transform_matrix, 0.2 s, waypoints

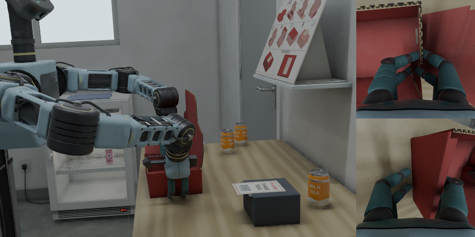R 467 -120 21, -4 47 -88, -7 88 47, 28, tips 19 -17 131, 19 27 131, -19 27 131, -19 -16 131. L 457 101 36, 0 0 -100, 1 100 0, 0, tips 18 16 133, 19 2 123, -19 -10 127, -19 4 123. Base. Camera 429 -1242 433, 5 98 -18, 100 -6 -5
right matrix: -0.997 -0.069 -0.043 0.467 -0.081 0.880 0.467 -0.120 0.006 0.469 -0.883 0.021; gripper: 0.028; thumb: 0.019 -0.017 0.131; index: 0.019 0.027 0.131; middle: -0.019 0.027 0.131; ring: -0.019 -0.016 0.131
left matrix: -1.000 0.006 0.002 0.457 0.006 1.000 0.002 0.101 -0.002 0.002 -1.000 0.036; gripper: 0.000; thumb: 0.018 0.016 0.133; index: 0.019 0.002 0.123; middle: -0.019 -0.010 0.127; ring: -0.019 0.004 0.123
base: 0.000 0.000 0.000

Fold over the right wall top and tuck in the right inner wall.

right matrix: -0.997 -0.071 -0.039 0.466 -0.081 0.908 0.411 -0.119 0.006 0.413 -0.911 0.030; gripper: 0.034; thumb: 0.019 -0.028 0.131; index: 0.019 0.023 0.131; middle: -0.019 0.024 0.131; ring: -0.019 -0.024 0.131
left matrix: -1.000 0.010 -0.004 0.457 0.010 1.000 0.000 0.101 0.004 0.000 -1.000 0.031; thumb: 0.018 0.009 0.131; index: 0.019 0.014 0.115; middle: -0.019 0.008 0.117; ring: -0.019 -0.010 0.116
